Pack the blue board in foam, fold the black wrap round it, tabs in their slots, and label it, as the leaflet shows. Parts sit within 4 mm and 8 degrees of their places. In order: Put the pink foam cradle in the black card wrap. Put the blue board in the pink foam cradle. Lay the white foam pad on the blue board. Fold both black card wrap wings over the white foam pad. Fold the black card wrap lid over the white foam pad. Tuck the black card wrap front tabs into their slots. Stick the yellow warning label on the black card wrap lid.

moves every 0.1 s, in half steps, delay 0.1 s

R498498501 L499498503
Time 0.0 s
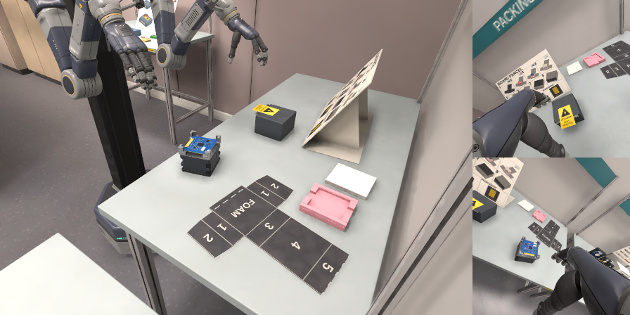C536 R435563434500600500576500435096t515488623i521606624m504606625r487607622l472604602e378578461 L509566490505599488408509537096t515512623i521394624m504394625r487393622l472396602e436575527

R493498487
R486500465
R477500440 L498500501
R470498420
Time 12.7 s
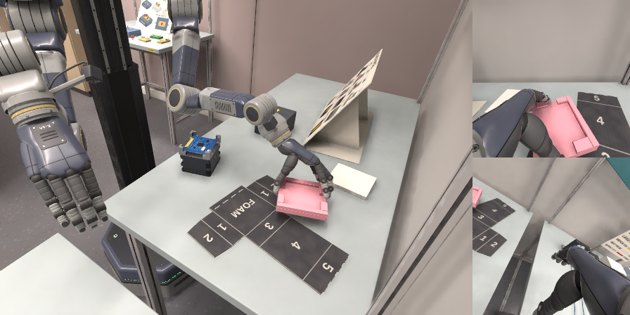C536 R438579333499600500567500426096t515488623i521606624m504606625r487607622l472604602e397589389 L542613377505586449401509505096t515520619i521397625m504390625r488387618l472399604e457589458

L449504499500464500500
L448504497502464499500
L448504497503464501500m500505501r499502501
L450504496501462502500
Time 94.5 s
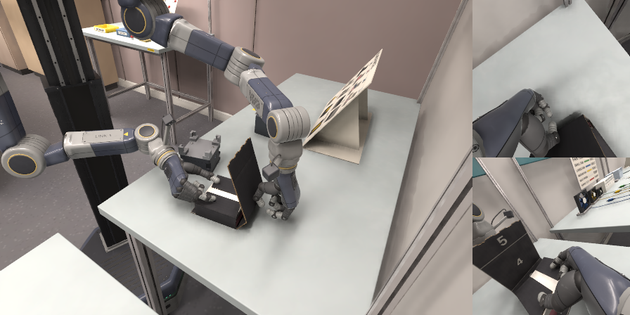C536 R488614379592539493494496400034t517513624i515581625m506544574r490540566l479539560e368602393 L519619368447582522424443531002t518466606i518440608m506457574r490460566l479462559e506557442

L465488514
L467494514
L470498511e501502515
Ri500500501 L474500509e502500512
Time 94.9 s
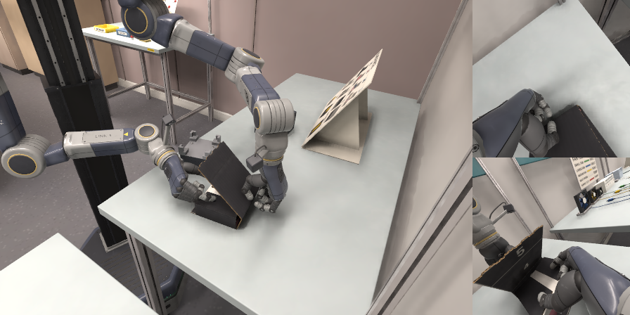C536 R488614379592539493494496400034t517513624i515581625m506544574r490540566l479539560e368602393 L512617371447582522424443531001t517465606i518440608m506457574r490460566l479462559e506558446

Rt487500499 L481504507t500502501
L487508505
Ri499500500 L492512503t501503502
R496510499 L494514502
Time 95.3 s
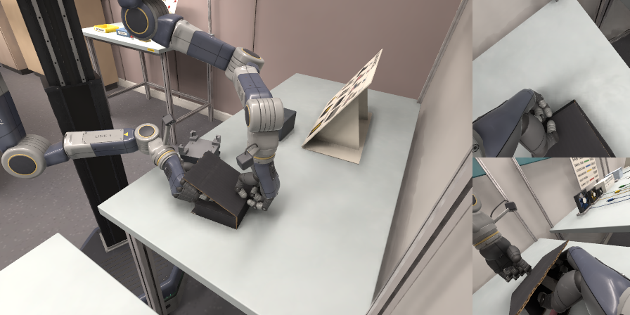C536 R488614379592539493494496400034t517513624i515581626m506544574r490540566l479539560e368603393 L508617372447582522424443532000t517464604i518440608m506457574r490460566l479462559e507559448

R492500503501500504500i499500499 L494514502t501504503
R487492507506498504500 L494514502t501503504
R476492511505498502500t490499499 Lt501503505
R465492514503498501500t493498499
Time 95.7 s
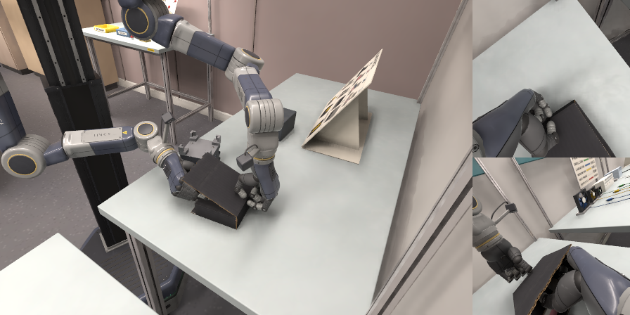C536 R487613380591540494494499400033t510514624i514581625m506544574r490540566l479539560e366603393 L508618372447582522424443532002t517465604i518440608m506457574r490460566l479462559e506559448

R450496522t498498500 Lt502503506
R443496524503500501500t508500501i501500500
R438496524503498503500t509500501 Lt502503506
R438492524504496505500t507501500
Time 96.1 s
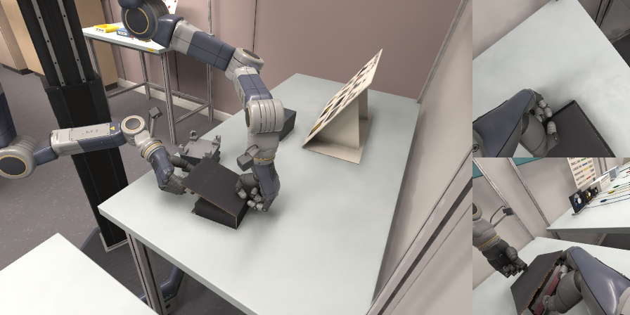C536 R476612385591541495495501400035t510512624i515581625m506544574r490540566l479539560e356604394 L508618372447582522424443532003t517466605i518440608m506457574r490460566l479462559e506559448

R438490524506496506500
R450488520510494511500i500499500
R477484514515488518500t501508500i500492500m500500499r500500499l500500499
R499482509514486523500t502520497i502480497m500500497r500500497l500500497 L492510503500500500500t502501503
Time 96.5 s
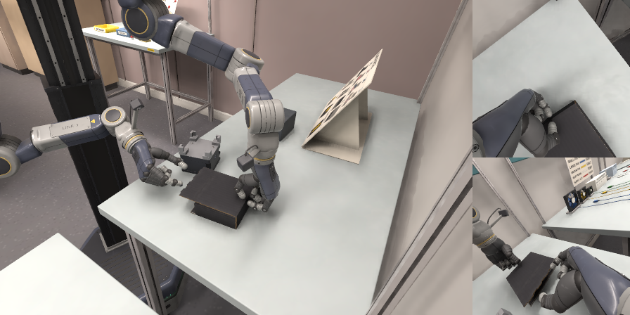C536 R465610390589546501498506400034t514513624i515580625m506544574r490540566l479539560e348604394 L508618372447582522424443532003t517467607i518440608m506457574r490460566l479462559e506559448

R508486504511488519500t501501500i500499500m500500501r500501500l501500500
R505490502509490514500t500496501i500505501r500500501 Lt502501502
Ri499509501m500500502 Lt501500502
hold
